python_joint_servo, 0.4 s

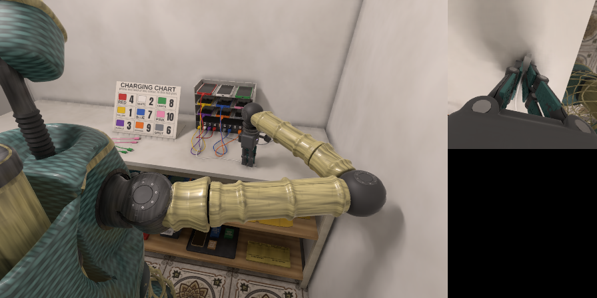R joints 117 83 68 124 95 93 -32, 549 -448 778, 0 -1 -100, -95 30 0, 12. Torso joints 406. Base. Camera -329 -453 1392, 84 11 -54, 15 -99 3
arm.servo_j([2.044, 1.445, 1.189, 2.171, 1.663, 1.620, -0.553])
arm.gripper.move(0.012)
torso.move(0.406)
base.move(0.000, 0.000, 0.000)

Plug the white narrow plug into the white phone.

arm.servo_j([2.108, 1.416, 1.226, 2.157, 1.732, 1.693, -0.644])
arm.gripper.move(0.002)
